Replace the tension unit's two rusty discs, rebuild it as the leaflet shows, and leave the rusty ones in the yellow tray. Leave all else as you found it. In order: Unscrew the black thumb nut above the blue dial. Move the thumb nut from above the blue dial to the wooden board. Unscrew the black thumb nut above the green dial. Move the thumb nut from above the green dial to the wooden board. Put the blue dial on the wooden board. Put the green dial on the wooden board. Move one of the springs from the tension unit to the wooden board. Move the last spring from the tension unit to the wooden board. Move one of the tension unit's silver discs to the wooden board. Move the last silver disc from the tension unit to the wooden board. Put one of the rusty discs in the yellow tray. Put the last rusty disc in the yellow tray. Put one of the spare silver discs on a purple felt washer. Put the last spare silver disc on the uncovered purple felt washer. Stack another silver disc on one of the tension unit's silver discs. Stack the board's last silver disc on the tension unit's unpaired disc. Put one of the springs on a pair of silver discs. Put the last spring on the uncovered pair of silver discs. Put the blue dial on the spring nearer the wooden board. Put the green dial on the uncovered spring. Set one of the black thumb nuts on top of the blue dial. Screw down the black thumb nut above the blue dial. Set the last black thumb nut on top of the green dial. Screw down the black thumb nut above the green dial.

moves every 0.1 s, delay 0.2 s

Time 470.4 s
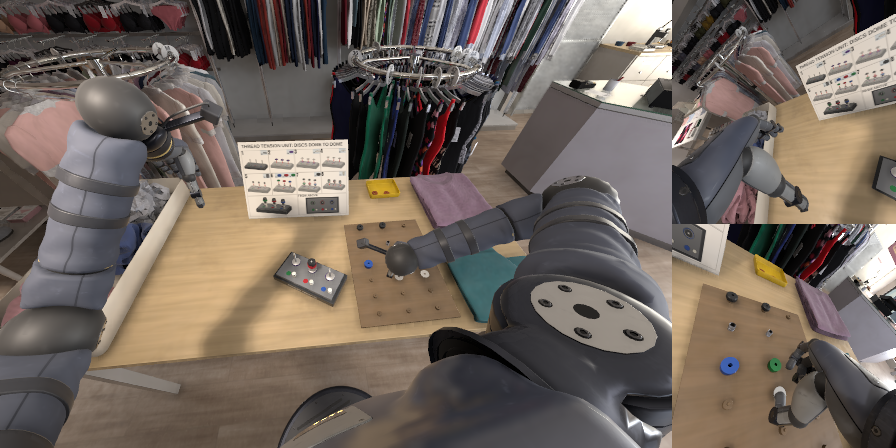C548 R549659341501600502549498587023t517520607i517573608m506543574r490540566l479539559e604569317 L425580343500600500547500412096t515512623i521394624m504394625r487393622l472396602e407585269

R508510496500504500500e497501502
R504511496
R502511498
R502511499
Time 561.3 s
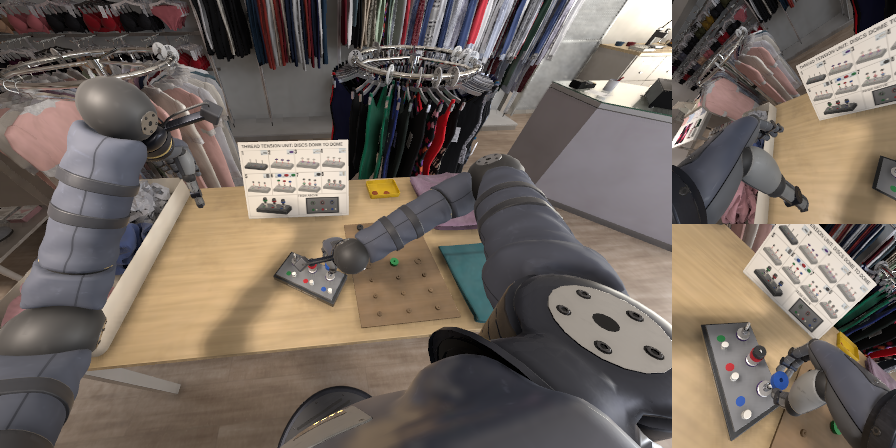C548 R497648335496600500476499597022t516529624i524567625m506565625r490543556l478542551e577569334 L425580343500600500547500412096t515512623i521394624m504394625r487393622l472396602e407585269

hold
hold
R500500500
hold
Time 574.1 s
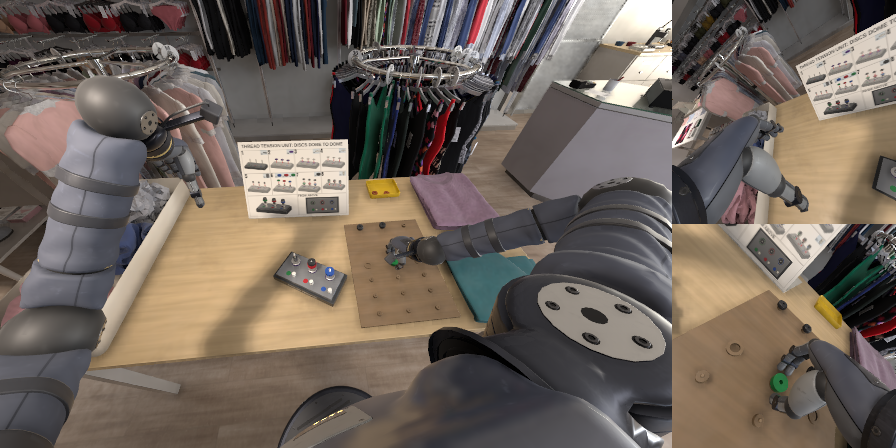C548 R552668353500600500476500597036t515522625i524573625m506573625r490540566l479539559e613564309 L425580343500600500547500412096t515512623i521394624m504394625r487393622l472396602e407585269

Rt500503500i500496500m500496500
Ri500499500m500498500r500500499
Rt500509498i499497499m500497499r500500497l500500498
R500500500t500502500i500499500m500499500r499500500l500499500
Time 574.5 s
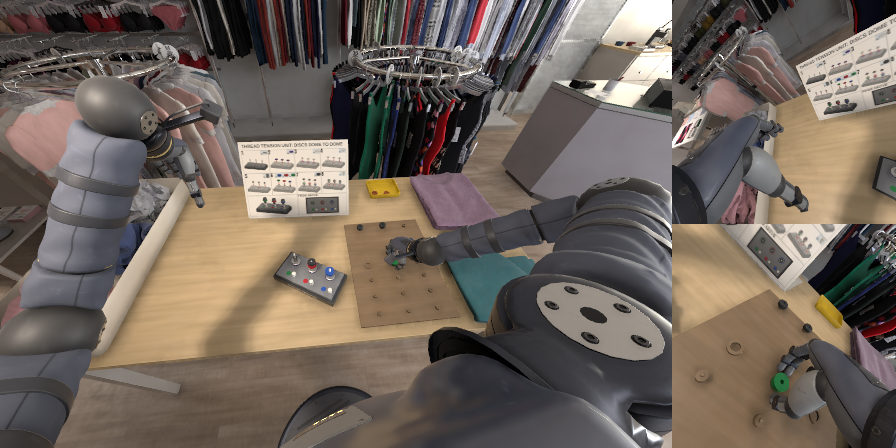C548 R552669353500600500476500597033t515523625i524571625m506570625r490540566l479539559e612564309 L425580343500600500547500412096t515512623i521394624m504394625r487393622l472396602e407585269

Rt500504499i500497500m500497499r500500499l500500499
Rt500501501i500497501m500496501r500500502l500500501
Ri500496500r500500501
Ri500501500m500501500
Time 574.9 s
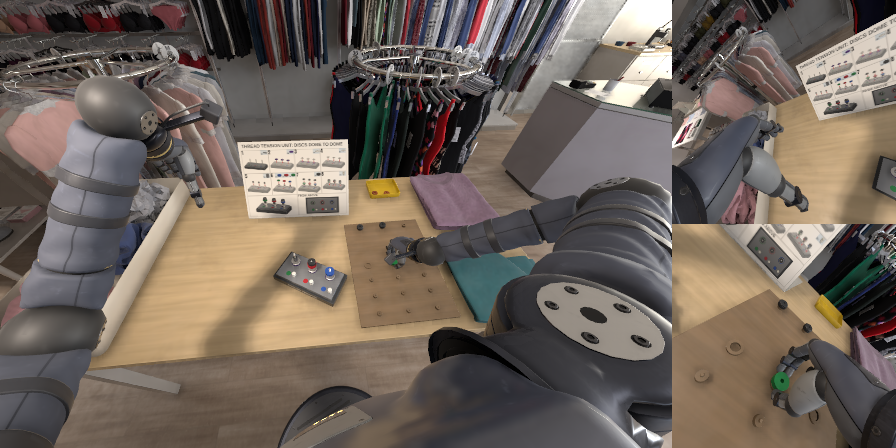C548 R552669353500600500476500597025t515528624i524568625m506568625r490540565l479539558e612564309 L425580343500600500547500412096t515512623i521394624m504394625r487393622l472396602e407585269

Rt500505498i500499499m500499498r500500498l500500499
Rt501507497i499498499m500498498r500500497l501500497
Rt500508498i499496499m500495499r500500497
R500500500t500506499r500500497l501500497
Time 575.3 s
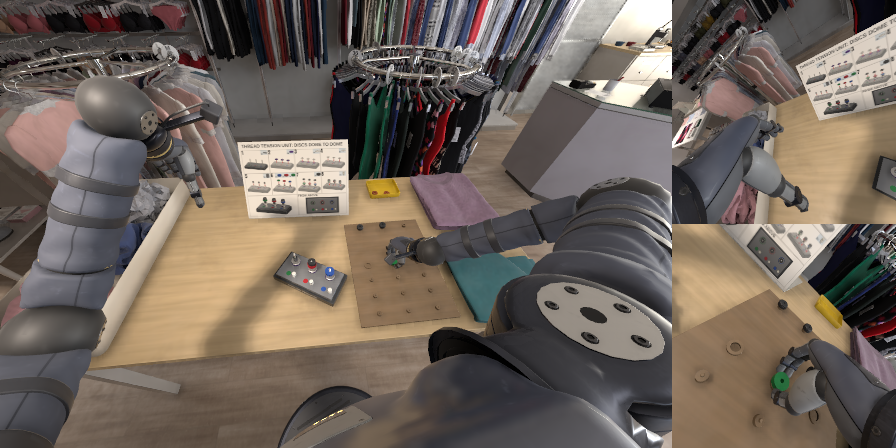C548 R552669353500600500476500597023t515529624i524567625m506567625r490540565l479539559e612564309 L425580343500600500547500412096t515512623i521394624m504394625r487393622l472396602e407585269

Rr500500497
Rr500500497l500500498
Rr500500497l500500498
hold
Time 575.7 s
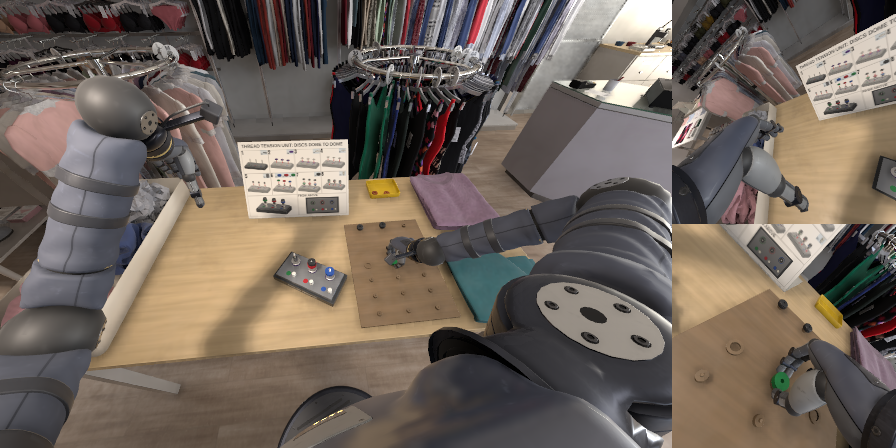C548 R552669353500600500476500597022t515529624i523567625m507566625r490540561l479539555e612564309 L425580343500600500547500412096t515512623i521394624m504394625r487393622l472396602e407585269

Ri500497500r500501497l500501498
hold
R500498500
R500496499t500507498r500501499l500501499
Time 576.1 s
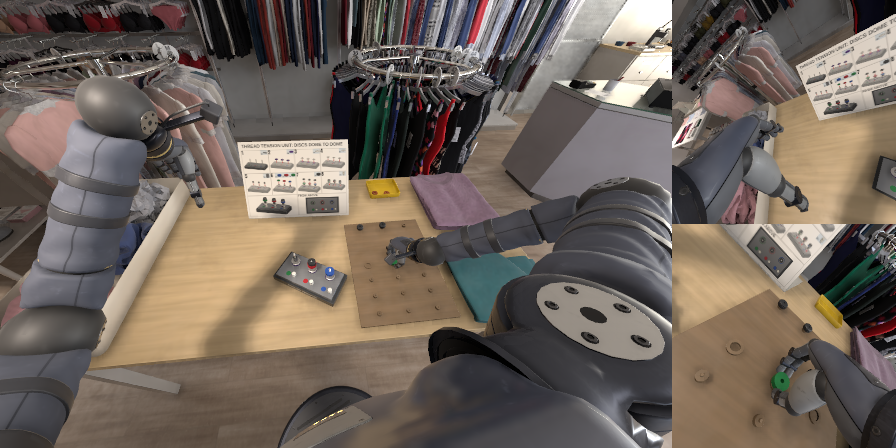C548 R552669353500600500476500597022t515529624i523566625m507566625r490541558l479540553e612564309 L425580343500600500547500412096t515512623i521394624m504394625r487393622l472396602e407585269

R500494499
R500493500
R500493500r499501499l500501499
R500495500
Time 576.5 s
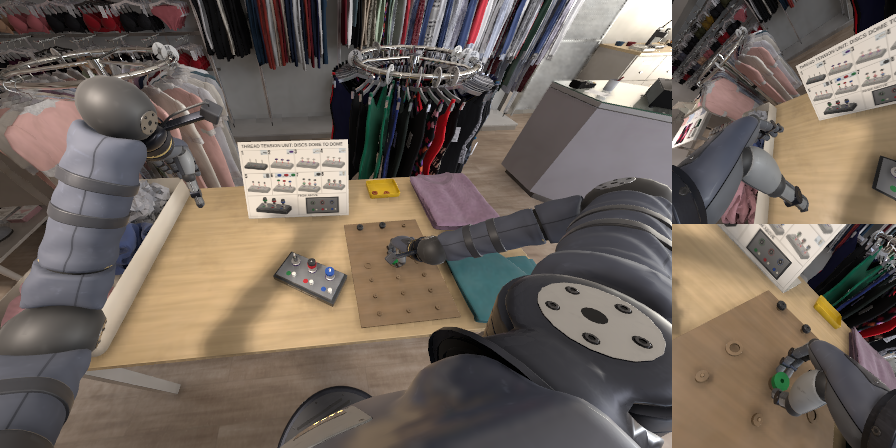C548 R552667353500600500476500597022t515529624i524566625m507567625r490542557l479541551e613564308 L425580343500600500547500412096t515512623i521394624m504394625r487393622l472396602e407585269

hold
hold
hold
hold
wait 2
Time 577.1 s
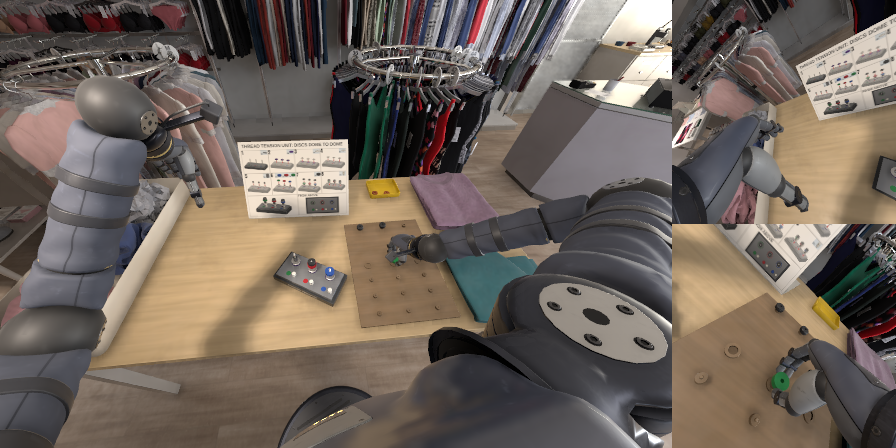C548 R552665353500600500476500597022t515529624i524566625m507567625r490542556l478542551e614563307 L425580343500600500547500412096t515512623i521394624m504394625r487393622l472396602e407585269

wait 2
R500497500
R500494500
R501490500
R499486500
R493483501
R485483502
